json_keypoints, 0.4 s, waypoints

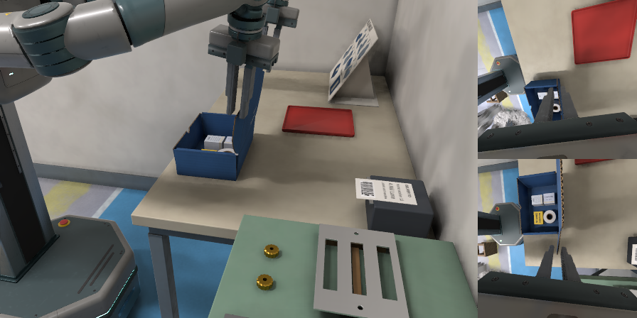R 754 -152 990, -13 13 -98, 97 -18 -15, 19. L 762 167 991, -15 -13 -98, 99 1 -15, 18. Base. Camera 923 -908 1313, -19 85 -50, 98 21 -1
{"right": {"points": [769.6, -167.9, 1108.1, 735.6, -148.4, 993.1, 773.1, -155.5, 987.3]}, "left": {"points": [779.4, 182.6, 1108.8, 780.3, 166.7, 988.4, 742.9, 166.4, 994.1]}, "base": [0.0, 0.0, 0.000]}

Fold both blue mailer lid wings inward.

{"right": {"points": [765.9, -166.0, 1082.1, 732.1, -146.2, 967.1, 769.5, -153.3, 961.3]}, "left": {"points": [774.7, 178.8, 1084.1, 775.4, 162.8, 963.7, 738.0, 162.5, 969.4]}}
